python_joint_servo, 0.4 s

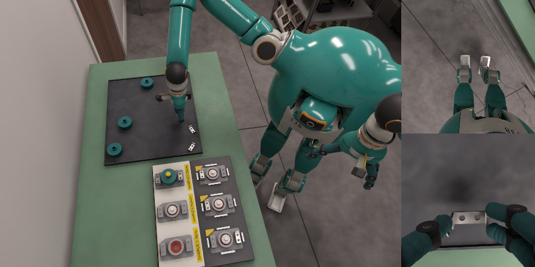R joints 36 122 -51 127 -77 55 -15, 273 -461 62, -1 -1 -100, -78 -62 2, 32, tips 0 -24 146, 12 25 146, -12 25 146. L joints 109 52 -52 109 -66 110 -2, 363 85 307, 0 0 -100, 0 -100 0, 126, tips 0 75 145, 12 -74 147, -12 -74 147. Torso joints 469. Base. Camera 779 -90 916, -47 -26 -85, -49 87 1
right.servo_j([0.632, 2.128, -0.896, 2.224, -1.352, 0.952, -0.265])
right.gripper.move(0.032)
right.move_thumb(0.000, -0.024, 0.146)
right.move_index(0.012, 0.025, 0.146)
right.move_middle(-0.012, 0.025, 0.146)
left.servo_j([1.896, 0.902, -0.912, 1.900, -1.157, 1.915, -0.037])
left.gripper.move(0.126)
left.move_thumb(0.000, 0.075, 0.145)
left.move_index(0.012, -0.074, 0.147)
left.move_middle(-0.012, -0.074, 0.147)
torso.move(0.469)
base.move(0.000, 0.000, 0.000)

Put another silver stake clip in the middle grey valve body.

right.servo_j([0.642, 2.120, -0.866, 2.229, -1.344, 0.986, -0.244])
right.gripper.move(0.016)
right.move_thumb(0.000, -0.021, 0.145)
right.move_index(0.012, 0.022, 0.146)
right.move_middle(-0.012, 0.023, 0.146)
